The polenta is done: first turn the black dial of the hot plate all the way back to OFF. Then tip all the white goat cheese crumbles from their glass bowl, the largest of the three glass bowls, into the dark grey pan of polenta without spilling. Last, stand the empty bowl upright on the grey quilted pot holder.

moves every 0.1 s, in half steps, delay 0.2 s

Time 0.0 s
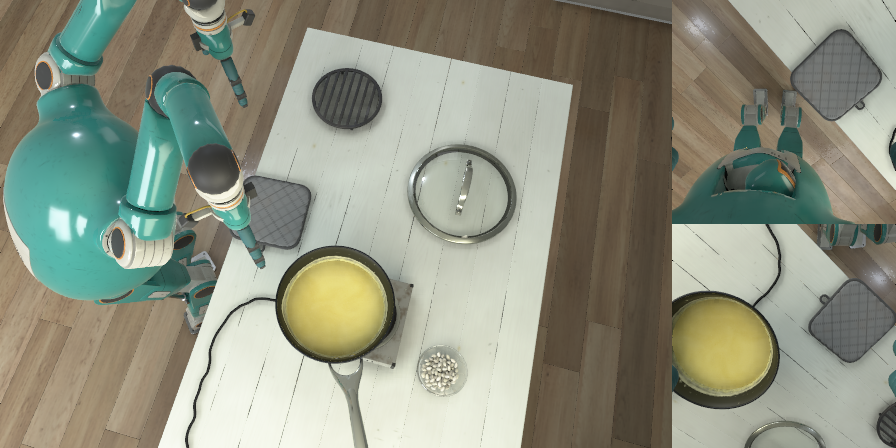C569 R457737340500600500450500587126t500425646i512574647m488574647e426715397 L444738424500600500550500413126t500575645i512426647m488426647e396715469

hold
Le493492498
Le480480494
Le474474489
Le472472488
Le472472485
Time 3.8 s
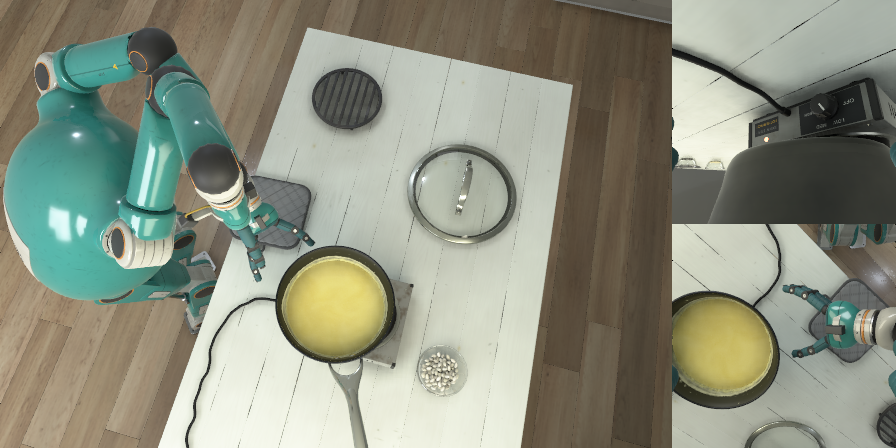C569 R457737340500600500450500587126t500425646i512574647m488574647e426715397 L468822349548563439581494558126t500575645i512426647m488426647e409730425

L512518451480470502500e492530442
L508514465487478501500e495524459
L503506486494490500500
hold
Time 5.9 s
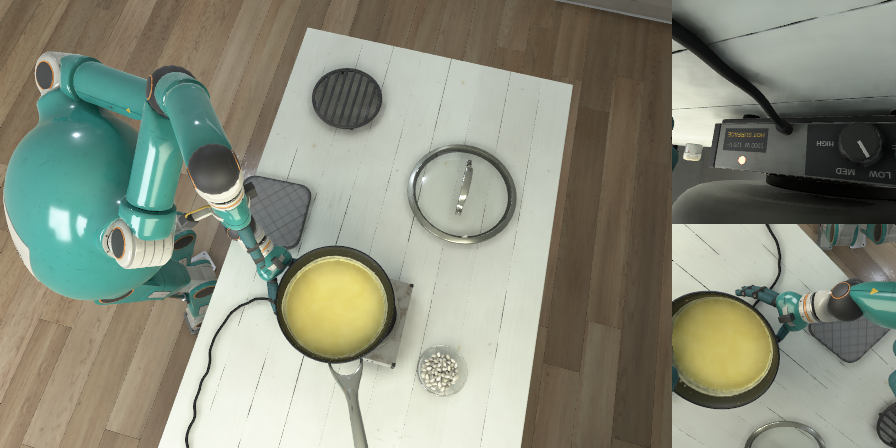C569 R457737340500600500450500587126t500425646i512574647m488574647e426715397 L479835332560556443567504574126t500579644i512426647m488426647e413751411

Lt500500499
Lt500500499
hold
Lt500498501
Lt500497501
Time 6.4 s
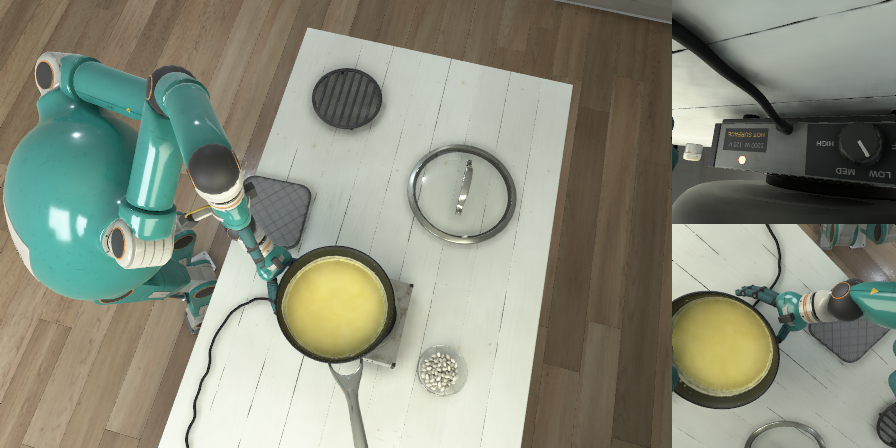C569 R457737340500600500450500587126t500425646i512574647m488574647e426715397 L479835332560556443567504574126t500580642i512426647m488426647e413751411

hold
Lt500498501
Lt500498501
L497500497t500498501
L495500494
Le501502501
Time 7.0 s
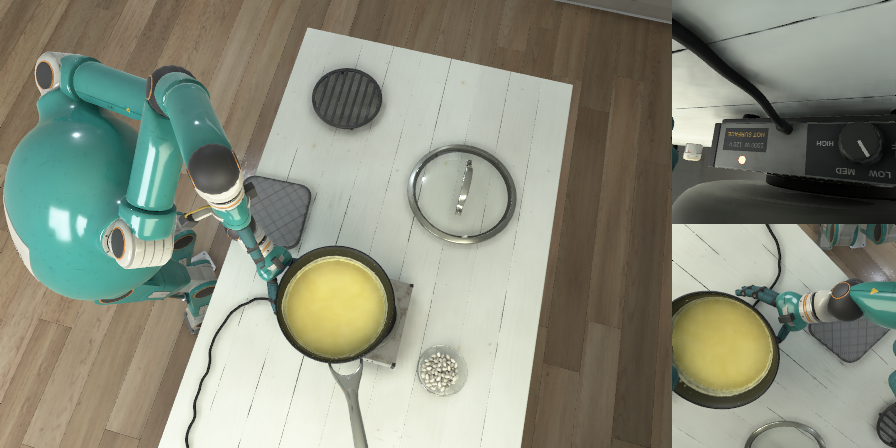C569 R457737340500600500450500587126t500425646i512574647m488574647e426715397 L479835332560556443567504574126t500577643i512426647m488426647e413751410

L497500500
Lt500499500
hold
hold
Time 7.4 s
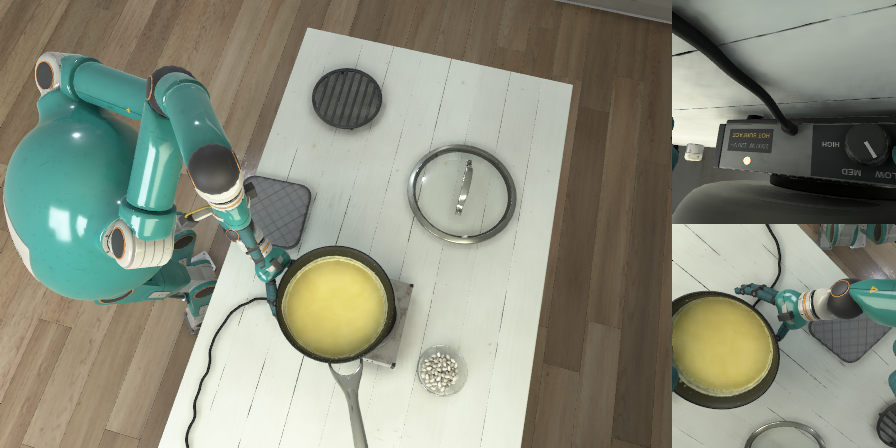C569 R457737340500600500450500587126t500425646i512574647m488574647e426715397 L478835331560556443567504574126t500576644i512426647m488426647e413751411

L503502500501500501500t500499500
L501506501t500499500e503504503
L501510501503500503500t500498500e503508500
L503510500e501508499
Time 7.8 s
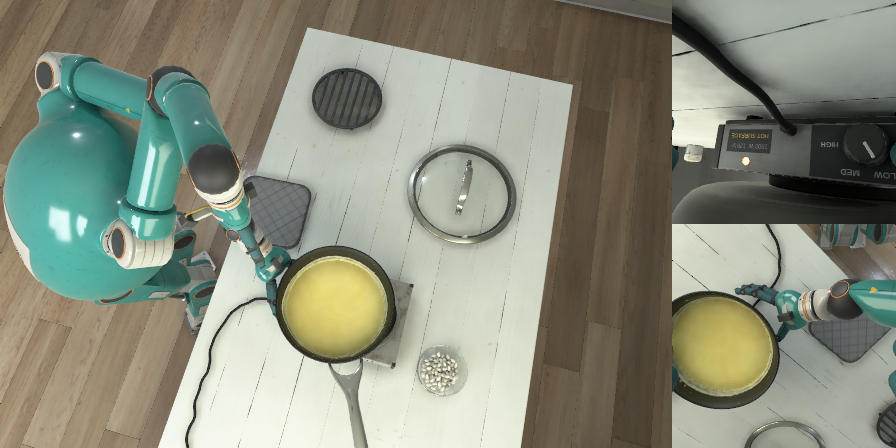C569 R457737340500600500450500587126t500425646i512574647m488574647e426715397 L478835331560557443567504574126t500574644i512426647m488426647e413752411

L501512499503500503500t500498501e500508494
L503510500503500503500t500497501
L500510497503500503500
L499512496503500503500t500499500
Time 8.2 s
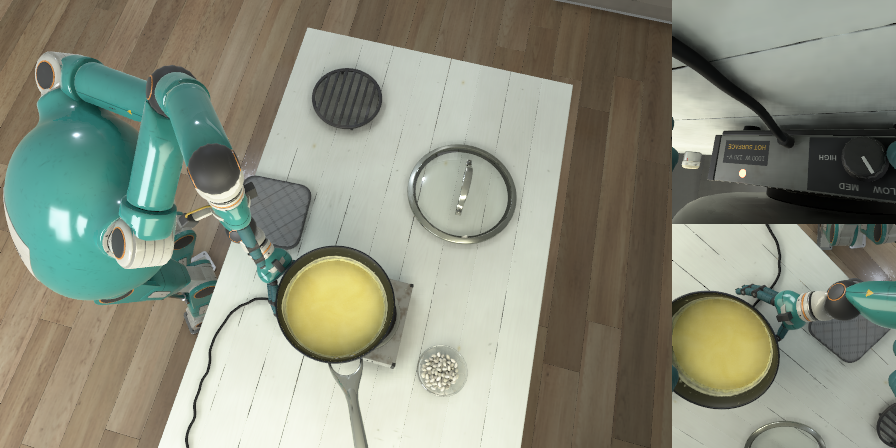C569 R457736340500600500450500587126t500425646i512574647m488574647e426715397 L479837331558559444567504574126t500572644i512426647m488426647e413753410

L500508497503500503500t500499500
L499508499503500503500t500500499
L499506499t500499500
Lt500498500
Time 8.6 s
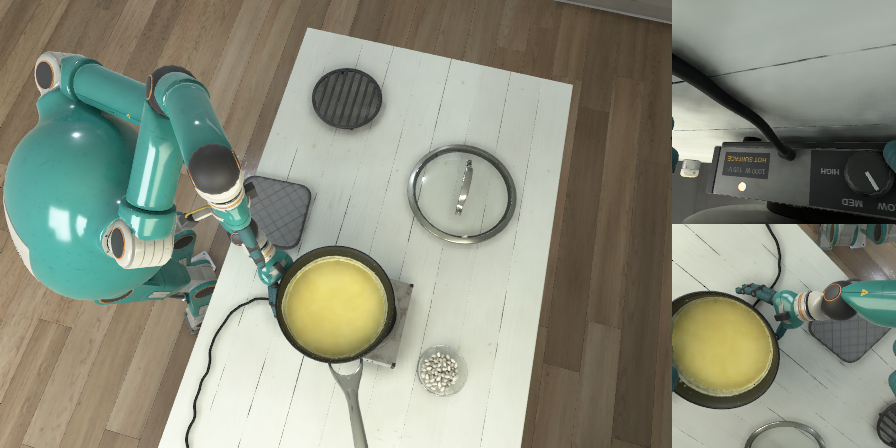C569 R457737340500600500450500587126t500425646i512574647m488574647e426715397 L479840331557561445567504574126t500570645i512426647m488426647e412754408

Lt500497501
hold
L500498500t500496501
L500496506
L499496514t500498500
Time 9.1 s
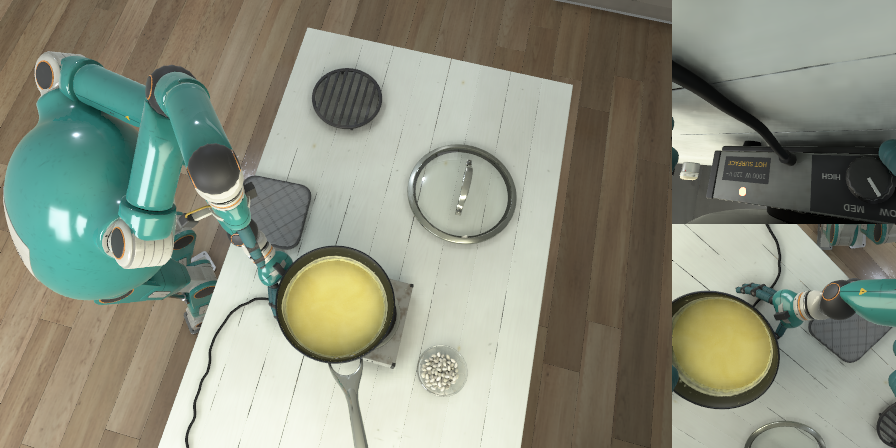C569 R457737340500600500450500587126t500425646i512574647m488574647e426715397 L479840331557562445567504574124t500567645i512426647m488426647e412754407

L500492524497500497500t500500499
L502486528495500494500t500499500
L504480516495500494500t500497500
L503476500495500494500
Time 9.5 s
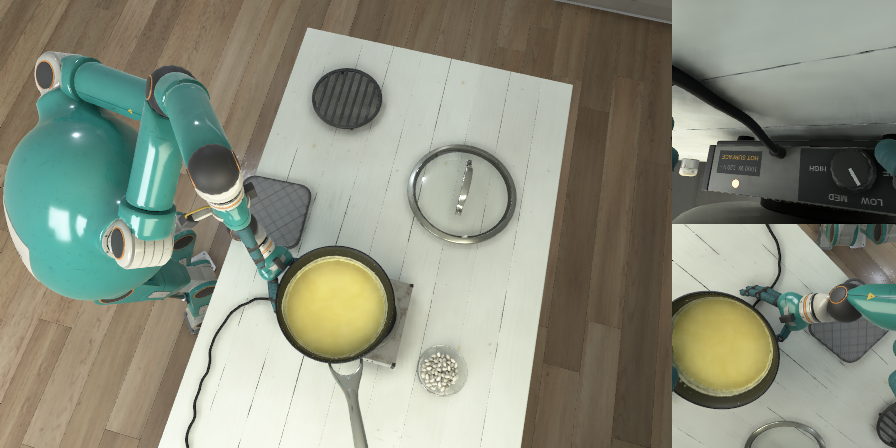C569 R457737340500600500450500587126t500425646i512574647m488574647e426715397 L479838335558559444567504574122t500565645i512426647m488426647e415753414

L502484496t500497500
L501494499499500499500
hold
hold
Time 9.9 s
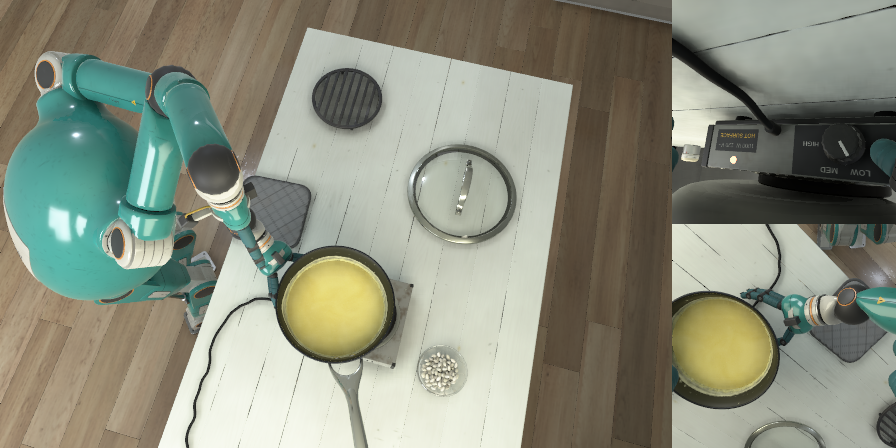C569 R457737340500600500450500587126t500425646i512574647m488574647e426715397 L479834335560556443567504574119t500562645i512426647m488426647e415752416

L503500494
L507500490
hold
L503500497
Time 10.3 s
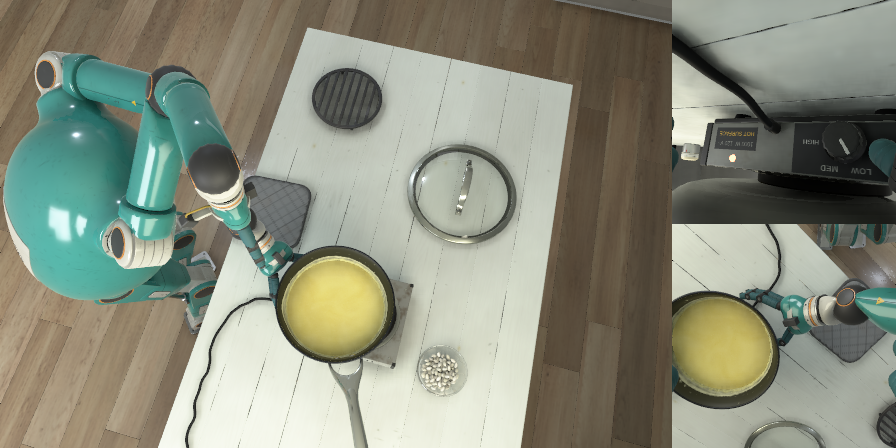C569 R457737340500600500450500587126t500425646i512574647m488574647e426715397 L480834334560556443567504574119t500562645i512426647m488426647e415752415

hold
hold
Lt500496500
Lt500492501
Lt500492501
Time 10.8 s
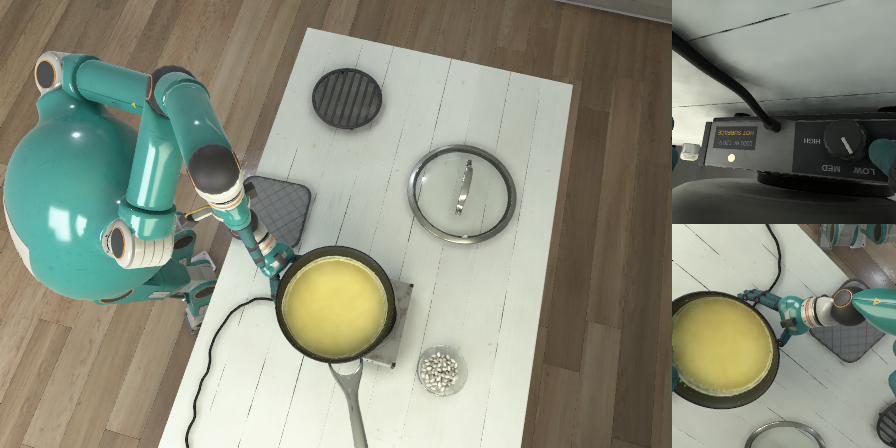C569 R457737340500600500450500587126t500425646i512574647m488574647e426715397 L481834334560556443567504574118t500561645i512426647m488426647e415752415

Lt500493501
Lt500494500
Lt500493500
Lt500492501
Lt500491501
Lt500491501
